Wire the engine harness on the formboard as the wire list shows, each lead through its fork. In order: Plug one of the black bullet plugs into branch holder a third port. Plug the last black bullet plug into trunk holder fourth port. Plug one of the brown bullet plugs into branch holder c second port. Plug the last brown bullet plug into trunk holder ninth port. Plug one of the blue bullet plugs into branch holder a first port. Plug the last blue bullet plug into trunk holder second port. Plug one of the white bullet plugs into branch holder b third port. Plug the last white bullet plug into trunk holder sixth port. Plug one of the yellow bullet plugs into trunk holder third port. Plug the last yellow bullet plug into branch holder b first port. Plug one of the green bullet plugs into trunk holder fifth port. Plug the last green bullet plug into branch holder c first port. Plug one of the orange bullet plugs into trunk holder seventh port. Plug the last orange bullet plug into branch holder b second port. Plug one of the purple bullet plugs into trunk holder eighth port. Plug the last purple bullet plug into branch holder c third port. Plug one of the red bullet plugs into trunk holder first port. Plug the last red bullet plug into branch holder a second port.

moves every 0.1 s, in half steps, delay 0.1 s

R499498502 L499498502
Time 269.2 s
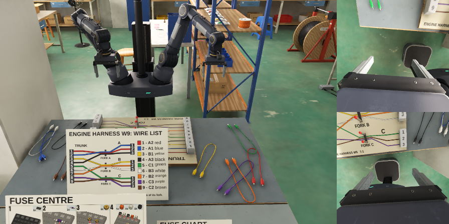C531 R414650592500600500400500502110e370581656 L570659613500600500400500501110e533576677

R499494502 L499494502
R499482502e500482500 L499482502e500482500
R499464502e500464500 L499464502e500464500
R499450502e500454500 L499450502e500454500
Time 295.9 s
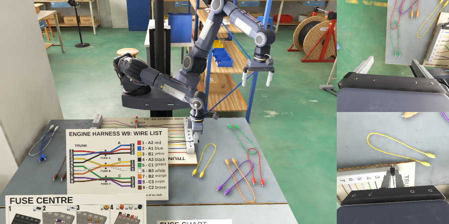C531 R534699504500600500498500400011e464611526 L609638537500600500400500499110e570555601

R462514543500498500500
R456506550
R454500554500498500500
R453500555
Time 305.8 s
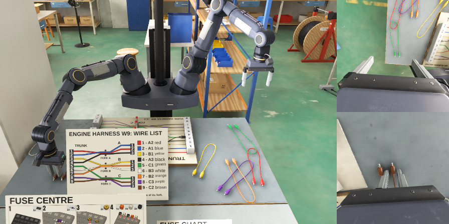C531 R370718465499600501400499506023e389628535 L609638537500600500400500499110e570555601

hold
hold
R501498503500500500477
hold
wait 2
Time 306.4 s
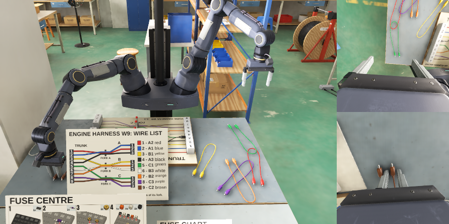C531 R370718465500600500400500506017e388628535 L609638537500600500400500499110e570555601

hold
hold
R502486501
R500462500
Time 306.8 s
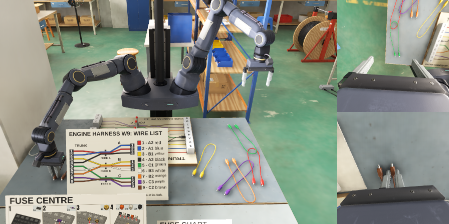C531 R370718465500600500400500506011e388628535 L609638537500600500400500499110e570555601

R500430500
R500402504e492442516
R500386519500504500500e485424528
R497388540501512498500
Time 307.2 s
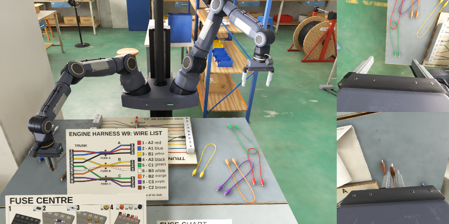C531 R370699466499600500400499508011e386615539 L609638537500600500400500499110e570555601

R492396563500520500500
R488414586500526500500
R485428603501532498500
R485436610501534498500
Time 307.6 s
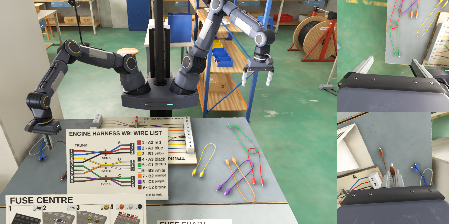C531 R368682479499600499402499522011e383598550 L609638537500600500400500499110e570555601

R486438613503536499500
R486440613503536499500
R484444607501534498500e514432588
R484442607501534498500e523436586
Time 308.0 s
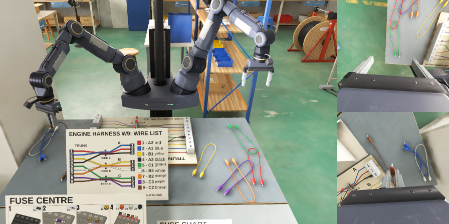C531 R365668505499600500412499548011e384576573 L609638537500600500400500499110e570555601

R484440612501536498500e535436584
R484442612500536500500e547440580
R486444608500536500500
R489442608501534498500
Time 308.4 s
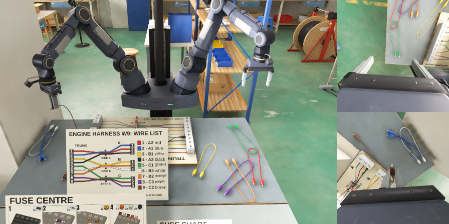C531 R362658525499600500425500566011e391566587 L609638537500600500400500499110e570555600

R490440609501534498500
R489442610501536498500
R488444609500536500500
R488444609502534501500
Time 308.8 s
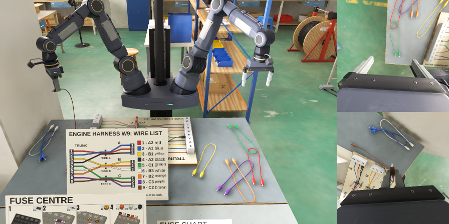C531 R360646547500600500445500583011e405556600 L609638537500600500400500499110e570555600

R508462598503536499500
R542496574501536498500
R571534538500532500500
R585562502500522500500
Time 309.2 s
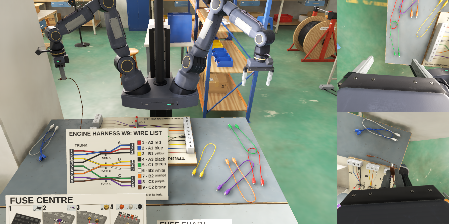C531 R364641565500600500468500595011e420552607 L609638537500600500400500499110e570555600

R591578480500516500500
R590578470500514500500
R589574469500514500500
R585570472498512499500
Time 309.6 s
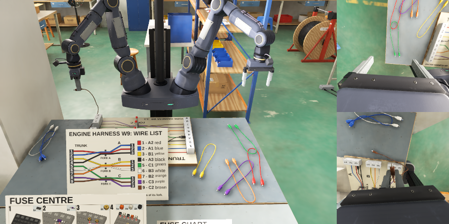C531 R385659560499600501481499598011e422551609 L609638537500600500400500499110e570555600

R573558476498510499500
R553540483498508499500
R532524489
hold
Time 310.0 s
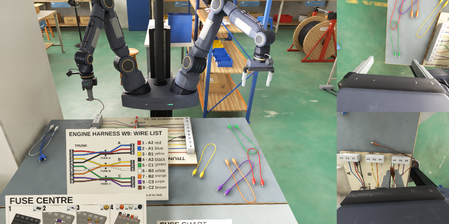C531 R397668556499600500487500599011e416553606 L609638537500600500400500499110e570555600

R502502501
hold
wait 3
R497500501
hold
